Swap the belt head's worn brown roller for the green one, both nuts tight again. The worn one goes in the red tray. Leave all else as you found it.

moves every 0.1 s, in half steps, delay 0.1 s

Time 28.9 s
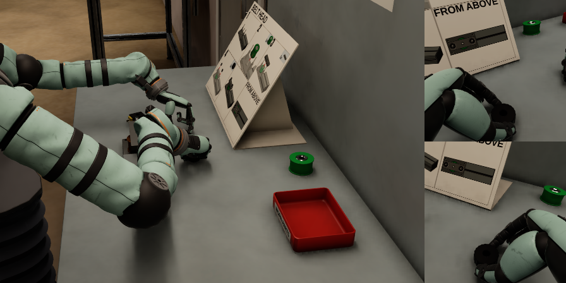C527 R489664537490581558598500518016t513519604i513558605m505538553e471626433 L480664570511581442402500482016t513481605i513442606m506462553e381625573

R497496500t500499500i500502500 Lt500501500i501498500
R497492500t500498500i500503500 L499492498t500502500i500497500
R499484498t500493500i500507500m500499503 L499484498t500508500i500492500m500501503
R499472498500498500500t500494500i500507500m500499506 L497472500t500507500m500501506
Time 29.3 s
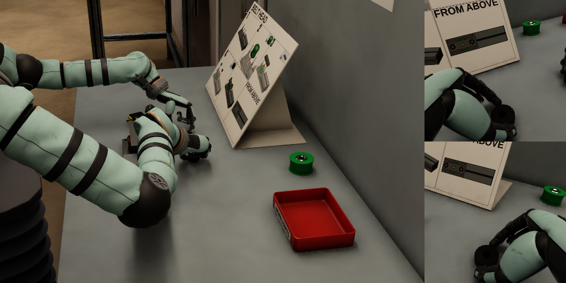C527 R489664537490581558598500518019t512517604i513560605m505538553e471625433 L480663570511581442402500482019t513482605i514439606m506462553e381624573

R499452498500496500500m500498506 L496450498i499495500m500502506
R499426498500494500500m500500505e524466500 L498424497m500500505
R493414490500494500500t500496500i499504500m500500504e529458492 L487414492t500503500i499497500m499500504
R487416475500492500500t500491500i499509500e525460480 L469418481t500505500i500495500
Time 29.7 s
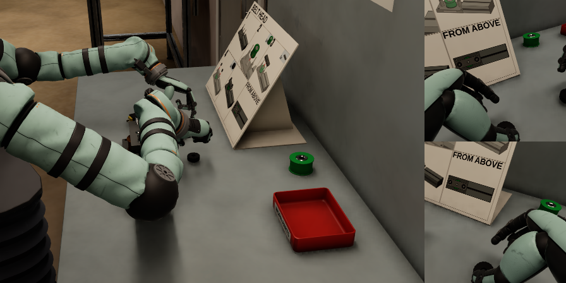C527 R488652537488581558598500521027t512512604i513567605m505536560e474621432 L479651570511581442402500482028t513488605i513433606m506464560e380622577

R477432455500492500500t501487500i500513500e518470460 L448436468
R466456436500492500500i500510500e510480441 L430464457m500500501
R466474436500494500500t500494500 L421484451
R473486448498496501500 L419492449
